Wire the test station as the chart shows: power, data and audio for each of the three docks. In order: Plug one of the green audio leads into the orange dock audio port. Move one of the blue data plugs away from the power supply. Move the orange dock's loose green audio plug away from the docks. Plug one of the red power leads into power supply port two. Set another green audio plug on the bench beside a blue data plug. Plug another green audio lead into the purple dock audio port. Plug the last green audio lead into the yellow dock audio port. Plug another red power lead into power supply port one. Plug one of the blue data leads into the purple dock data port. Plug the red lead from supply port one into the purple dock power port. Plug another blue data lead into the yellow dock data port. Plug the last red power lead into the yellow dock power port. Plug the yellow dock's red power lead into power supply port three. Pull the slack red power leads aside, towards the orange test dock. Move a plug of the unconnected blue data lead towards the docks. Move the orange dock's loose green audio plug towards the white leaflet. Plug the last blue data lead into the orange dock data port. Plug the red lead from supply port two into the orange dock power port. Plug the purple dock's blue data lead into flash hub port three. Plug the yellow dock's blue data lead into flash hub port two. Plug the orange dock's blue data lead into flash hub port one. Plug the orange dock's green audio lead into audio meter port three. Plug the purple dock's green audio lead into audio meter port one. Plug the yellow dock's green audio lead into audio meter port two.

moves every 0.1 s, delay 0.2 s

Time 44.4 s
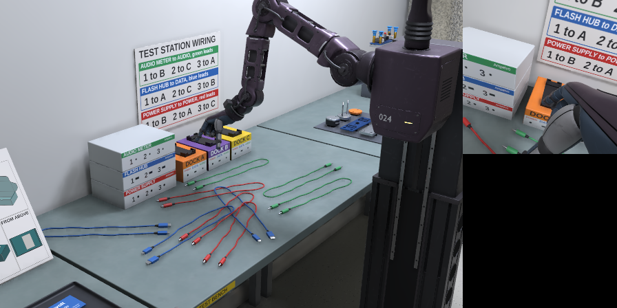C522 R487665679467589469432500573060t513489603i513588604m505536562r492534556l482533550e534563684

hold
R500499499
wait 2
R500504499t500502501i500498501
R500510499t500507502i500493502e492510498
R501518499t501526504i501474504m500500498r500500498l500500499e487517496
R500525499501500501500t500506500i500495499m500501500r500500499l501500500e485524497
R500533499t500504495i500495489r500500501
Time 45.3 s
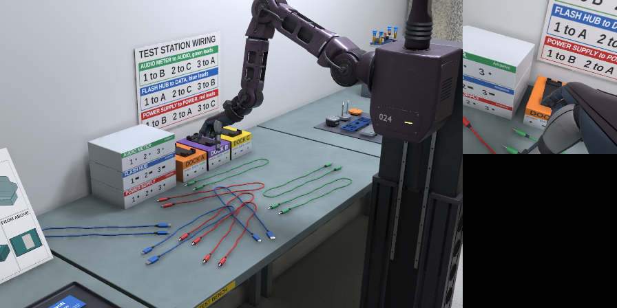C522 R487666679467589469432501573057t513491604i513585605m505536562r492534556l482533550e533564683

R500539499t499500488i499502487m500500501r500500501l500500501
R501539499t500507486i500495487
R501537499t500509489i501492493
R501530499t501510494i501490496
R501523499t501510498i501491499
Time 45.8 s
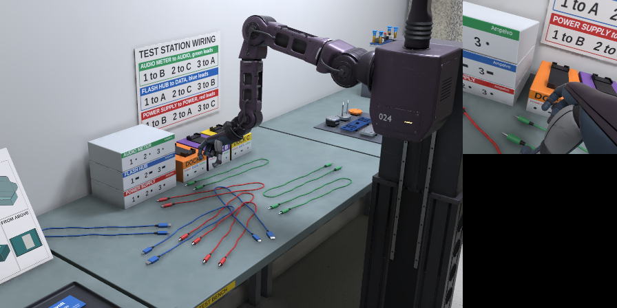C522 R486683679467589469432500573034t513507596i513571595m505537562r492534556l482533550e527581684

R501515499t501512499i501492499
R501509499t500510497i501491496m500500498r500500498l501500498
Rt499498500i500496500m501500500r500501500l501500500
Rt500502500m500500501r500500501
Rt501507497i502488496m500500499r500500499l500500499
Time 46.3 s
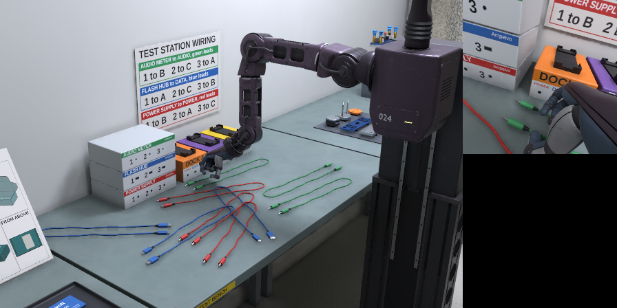C522 R486695679466589469432500573011t514523590i514556590m505536562r492534555l482533550e526592685

Rt501500501i500499501m500500501r500500501l500499500
Rt500502499i500497499m500501500r499500500
R499501498t500498502i499506503m500500501r500500501l500500501
R497504497
R494509496
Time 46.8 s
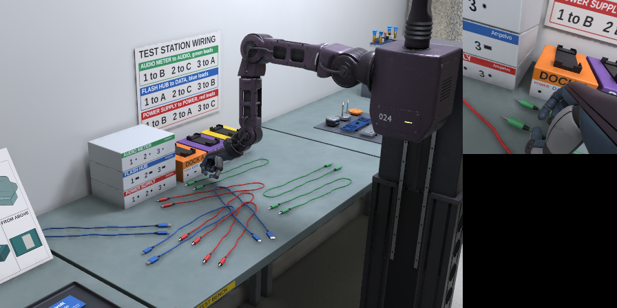C522 R486695679466589469432500573007t514524590i515551590m505536562r492534555l482532550e526592685

R491513496
R492514496500499500500
R495513497
R499511498
R500507499
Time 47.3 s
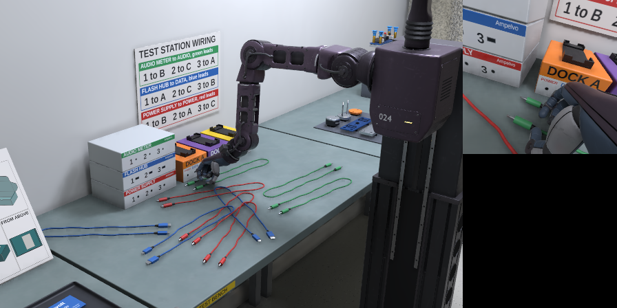C522 R483700678467589469432500573008t514525590i515554592m505536562r492534556l482533550e526598685

R500504499
hold
hold
Rt500505500i500495500
hold
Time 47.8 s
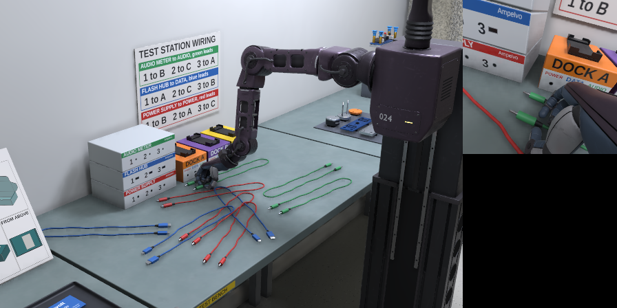C522 R483703678467589469431500573008t515525590i515554592m505536562r492534556l482533550e526601685

hold
Ri501495500
R501500499i501495500
Rt500502500i501495500
Rt499503500i500495500
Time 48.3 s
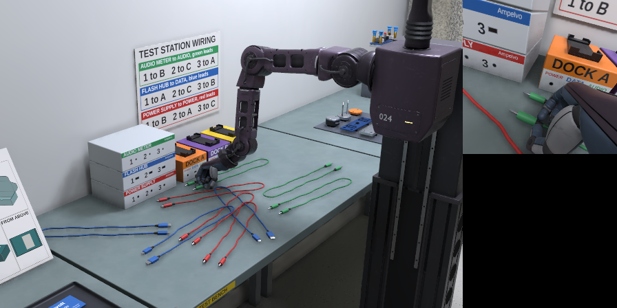C522 R482703678467589469431500573001t515529590i515548592m505536562r492534556l482533550e526601685

Rt500501499i500498499
Rt500503498i500496497m500500498r500500498l500500498
Rt500504497i501496496m500500497
Rt500504498i501497498r500500497l501500498
Rt500502499i500499499m500500497l501500498
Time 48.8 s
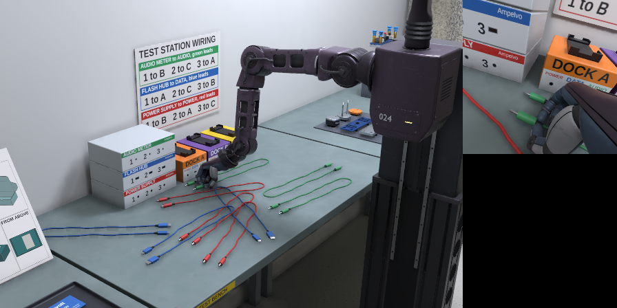C522 R482703678467589469431500573000t515529590i516546592m505536561r492534555l482533549e526601685

Rm500500497r500500498
Rt500501500r500500498l500500498
Rt500502500i500498500r500501498l500501499
hold
R501499500t500504499i501496499l500501499
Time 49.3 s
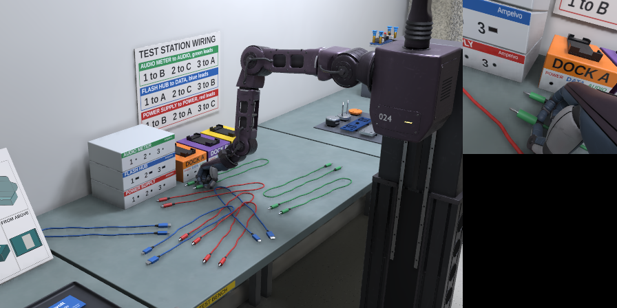C522 R482703678467589469431500573000t515529590i516546591m506536557r492534552l483533547e526601685

R501497499t500504498i501496498m500501499r500501498
R500492499t500505498i501495498m500501498l500500498
R500484499l500500498
R500477499m500500498r499501498
R501471499
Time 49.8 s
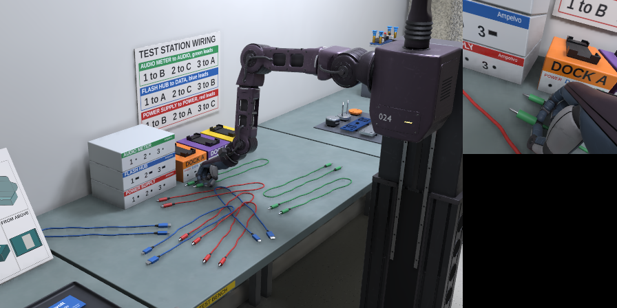C522 R482701678467589469431500573000t515530590i516545592m506537555r492535549l482534545e526600685

R501472499
R501478499
R500487499
hold
hold
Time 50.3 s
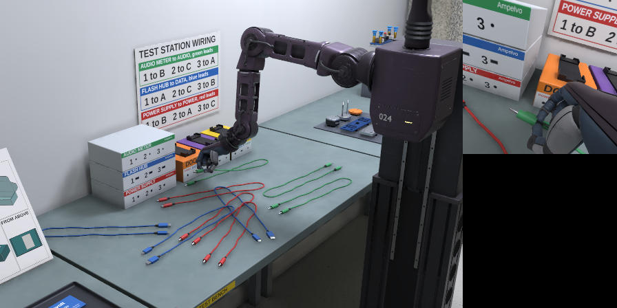C522 R483689678467589469431499573000t515529591i516545592m506537554r491536548l482534543e526588685

hold
R501499499500502500500
R503499500500504500500
R504499501500507499500
R505499501500510499500
R507498501500514499500
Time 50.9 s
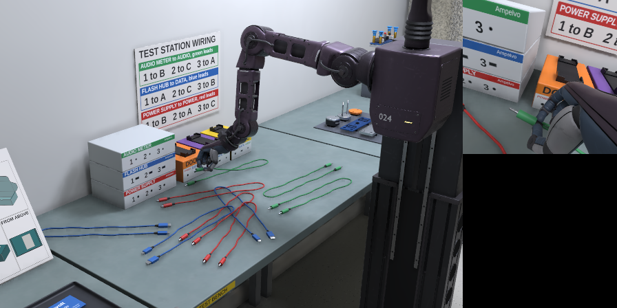C522 R483688678466589470433500575000t515529591i516545592m506537554r491536548l482534543e526586684

R509498502500517499500
R509498503500518499500
R509499503499518498500
R509499502499518498500
R510499502499519499500
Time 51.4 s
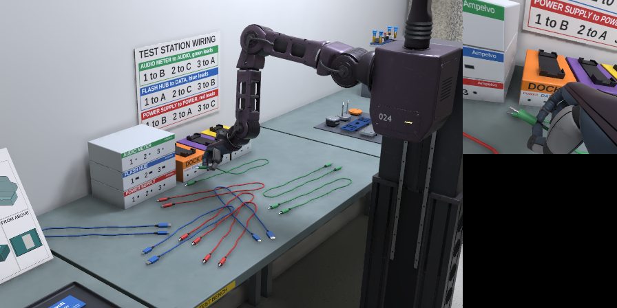C522 R486688680461590479454501589000t515530591i516545592m506537554r491536548l482534543e526586684

R510499503499519499500
R509499503499519499500
R509499503499519498500
R509499502499518499500
R509498502499518499500
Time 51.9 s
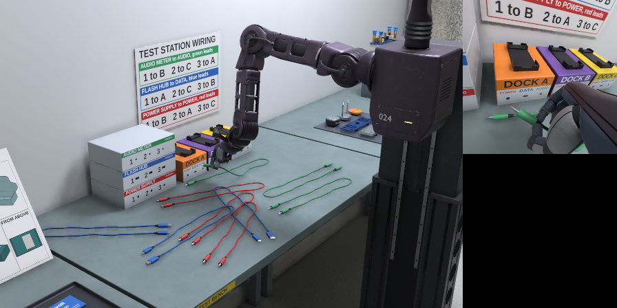C522 R491687682458590490486504599000t515530591i516545592m506537554r491536548l482534543e525587684

R509498502499519499500
R509499503499519499500
R509499503499518499500
R508499503498518500500
R508498503498518500500
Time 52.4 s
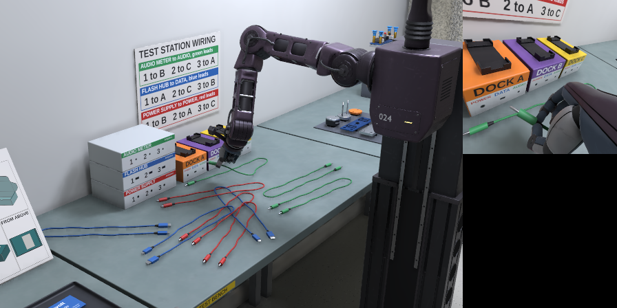C522 R495687684459591502519506598000t515530591i516545592m506537554r491536548l482534543e525588684

R509498503499519499500
R508499503499518499500
R507501503499517500500
R505503504499515500500
R501507505499512500500
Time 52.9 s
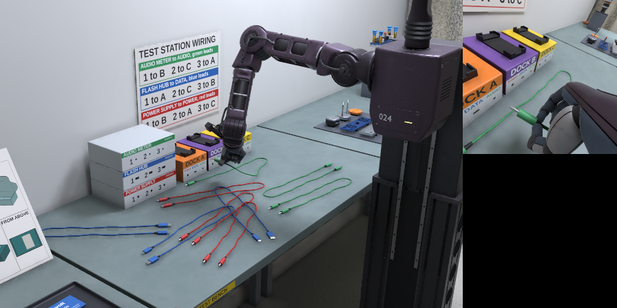C522 R499687686461592512547508588000t515530591i516545592m506537554r491536548l482534543e525588684

R498512507499509500500
R494517508499506500500
R491519509
R491518508
R493515506t502507497i501495497l500501500
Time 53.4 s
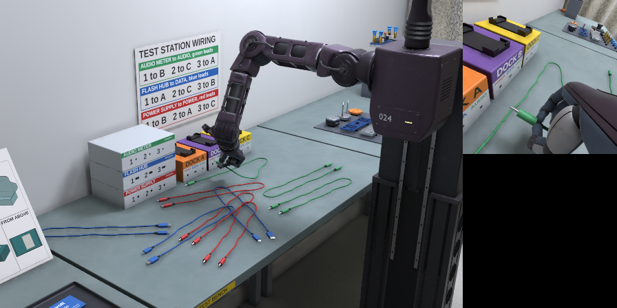C522 R499692690465592518566510575000t515530591i516545592m506537554r491536548l482534543e525593684

R495511504t501506497i500496497m500501499
R497506502
R499503501i501495498
R500500500t500505498
hold
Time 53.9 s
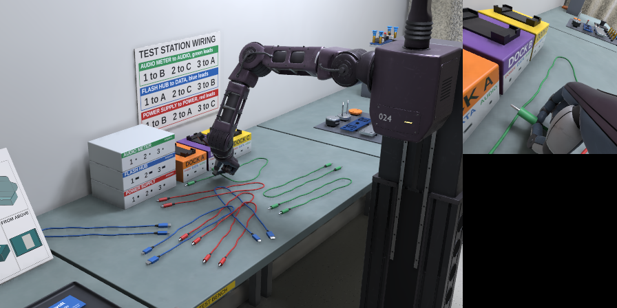C522 R496699693465592518566510574000t515530591i516545591m506538553r491536548l482535543e525600684

hold
hold
R498500500
R496502502500498500500
R493503505500497500500
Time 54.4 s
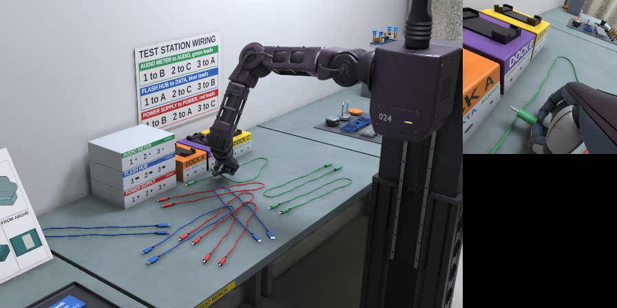C522 R495699693465592518566510574000t515530591i516544592m506538553r491536548l482535543e525600684

R491504507501496500500
R492503506
R493501505500498501500
R494500504
R496499503
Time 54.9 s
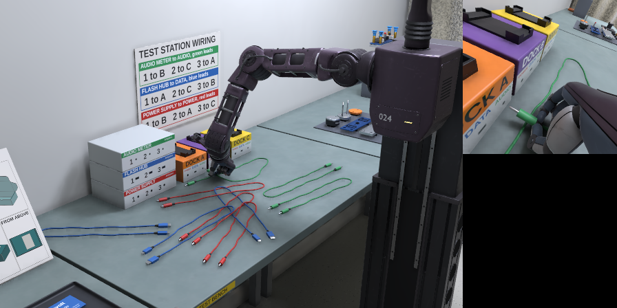C522 R492701696465592517563510577000t515530591i516544592m506538553r491536548l482535543e525603683

R497499502
R497499501
Rt501507497i501494497
Rt502508496i501493496
Rt502509495i501492495
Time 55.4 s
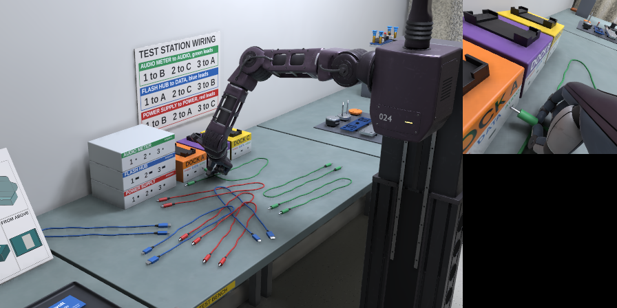C522 R489701697464592517562511578000t514530591i516544592m506538553r491536548l482535543e525603683

Rt502510495i501491494
Rt502510495i501490494r500500499
R501499499t502509496i500491495l500500499
R502499498t502506498i500494497
R504500496t502505498i499495497
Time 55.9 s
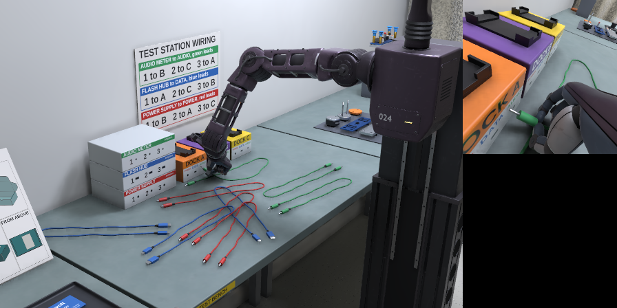C522 R489701698463592517562511578000t513531590i517544592m506538553r491536547l482535543e525604683

R507500495i499495497l501500500
R509499493
R510498492r500500501
R510499493
R508499495
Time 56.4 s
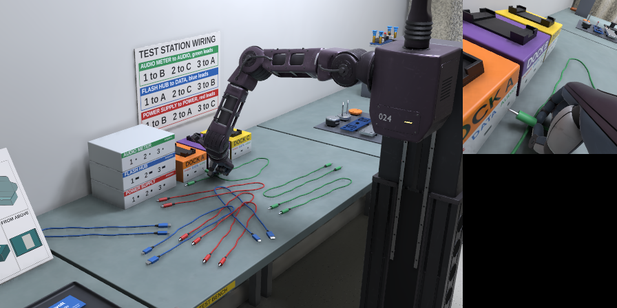C522 R491701696463592516562511578000t514531591i516544592m506538553r491536547l482535542e525603683

R505499496
hold
hold
hold
R499500501500502499500
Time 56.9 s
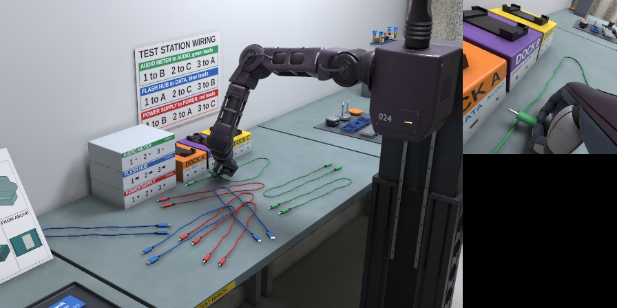C522 R494701694463592517562511578000t514531591i516544592m506538553r491536548l482535543e525602684

R497501503500505499500
R495501505500507500500
R493501506500507500500
R494500505
R495500504500502500500
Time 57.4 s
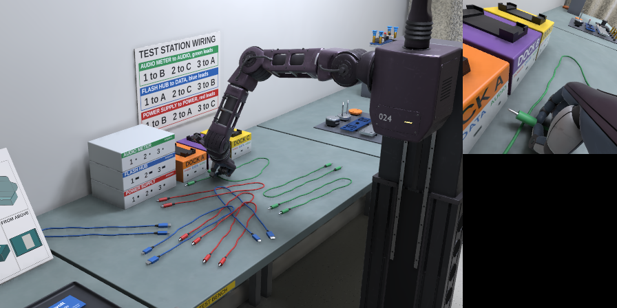C522 R493701695465592519566510574000t514531591i516544592m506538553r491536548l482535543e525603683

R495499503
R496499502
R497499502
Rt502506497i501494496l500500501
R498499501t503507496i502493495
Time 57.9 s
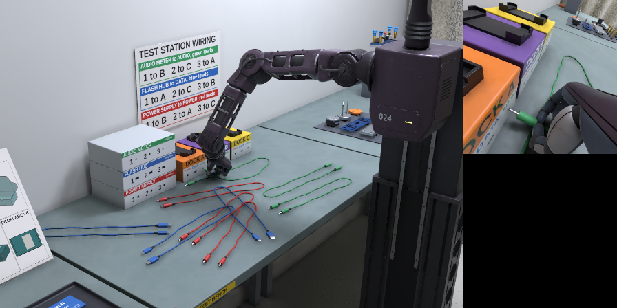C522 R490701698466592520570510571000t513531591i516544592m506538553r491536548l482535543e525605683

Rt503508496i502492495r500500499
Rt502509495i501491494
Rt502506498i498494497l500500499
Rt502505498i498495497
hold
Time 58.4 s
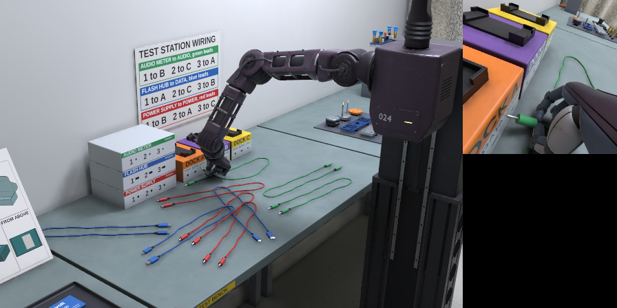C522 R489701698466592520570510571000t513531590i518543592m506538553r491536547l482535543e525606683

hold
Rr500500501l501500501
hold
hold
R502499499
R504499498
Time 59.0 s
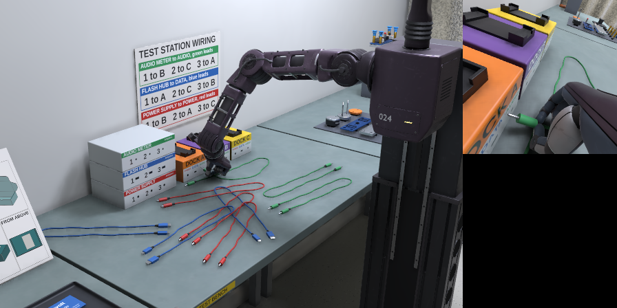C522 R489701698466592520569510571000t512531591i516544592m506538553r491536548l482535543e525605683

R506499496
R508500494
R509499493
R510499492
R508499493
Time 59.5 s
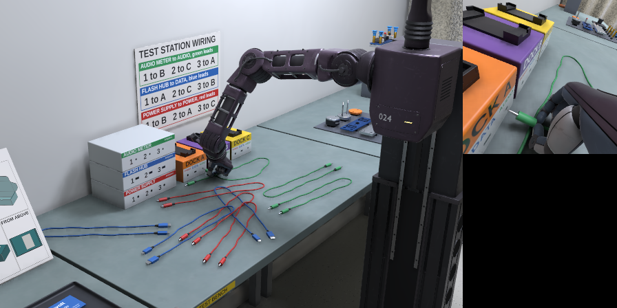C522 R491701697466592520570510571000t513531591i516544592m506538553r491536548l482535543e525605683

R506499495
R503499497
hold
hold
hold
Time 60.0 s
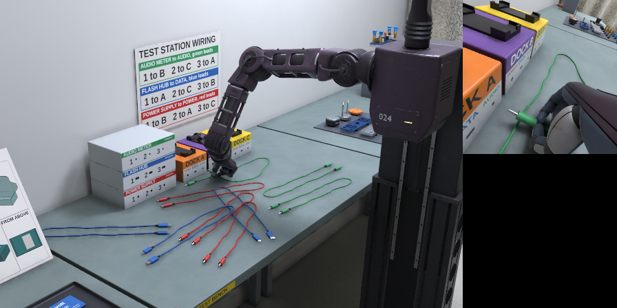C522 R494701694466592520570510571000t513531591i516544592m506538553r491536548l482535543e525603683

R499499500
R497499502
R494499504
R493499505
R493499504
R495499504
R496499503
